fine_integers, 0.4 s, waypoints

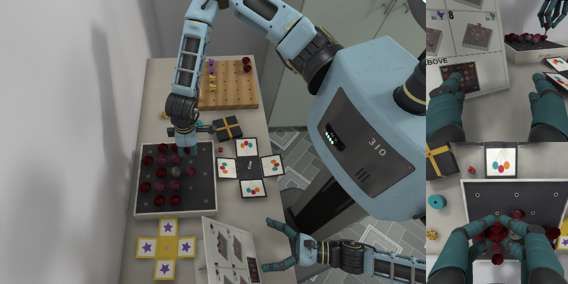R 394 -290 895, 0 0 -100, 34 94 0, 4, tips 19 -9 129, 19 11 129, -19 10 129, -19 -13 130. L 275 63 816, 80 -54 -26, -56 -83 0, 112, tips 19 66 131, 19 -66 131, -19 -66 131, -19 66 131. Base. Camera 483 142 1642, -20 -49 -85, -92 39 -1
39353,-29045,89512,-5369,-30943,-32,374,1931,-939,12916,1857,1055,12946,-1857,1000,12902,-1857,-1269,12980,27489,6321,81555,21469,-6598,16422,11170,1856,6605,13107,1857,-6608,13104,-1857,-6606,13105,-1857,6612,13103,0,0,0

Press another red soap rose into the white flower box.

39218,-29284,87079,-5373,-30949,40,0,1832,-839,12916,1857,555,12696,-1857,702,12752,-1857,-669,12779,27510,6346,81545,21463,-6581,16423,11170,1856,6612,13103,1857,-6616,13100,-1857,-6615,13100,-1857,6616,13100,9,0,0
